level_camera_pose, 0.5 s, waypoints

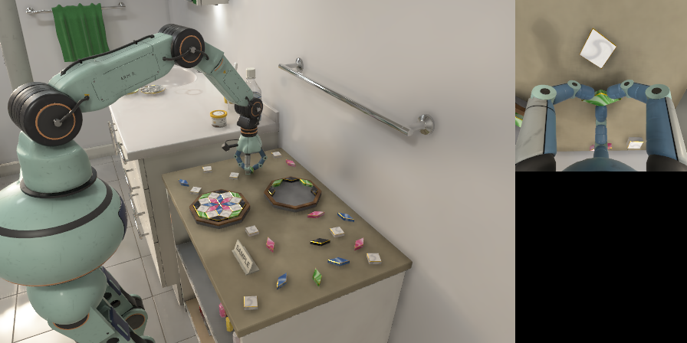R -36 720 1232, -1 100 0, 12 0 99, 23, tips 0 -19 132, 17 8 132, -17 10 132. Base. Camera 732, 0 51 86, 100 1 0
R491680558499600500512500599023t500500500i500500500m500500500 B500500500

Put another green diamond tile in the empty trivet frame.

R499672540499600500500500600008t500504498i492499496m507496496
